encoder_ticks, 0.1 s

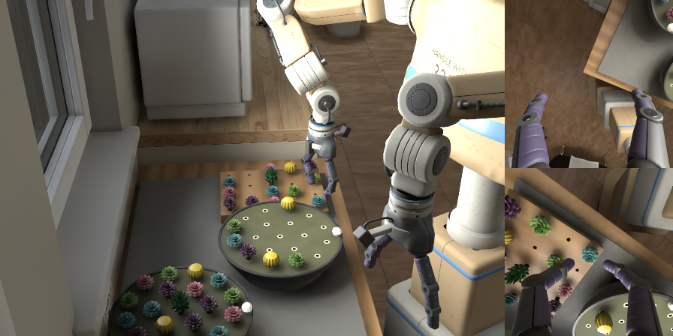R joints 76 56 -118 133 -64 -33 66, 199 -322 97, 0 0 -100, -9 100 0, 44, tips 0 -30 146, 0 30 146. L joints 118 24 -121 95 -69 23 -111, 419 232 299, 0 0 -100, 0 -100 0, 126, tips 0 75 146, 0 -74 147. Torso joints 627. Base. Camera 956 805 982, -39 -76 -53, -88 47 -2
2907,2688,709,3560,1318,1674,2796,44,0,-30,146,0,30,146,3388,2321,672,3132,1266,2312,784,126,0,75,146,0,-74,147,627,0,0,2048

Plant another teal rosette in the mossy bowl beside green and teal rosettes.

2865,2681,708,3515,1362,1654,2745,43,0,-30,146,0,30,146,3388,2321,673,3134,1266,2311,785,126,0,75,146,0,-74,147,627,0,0,2048
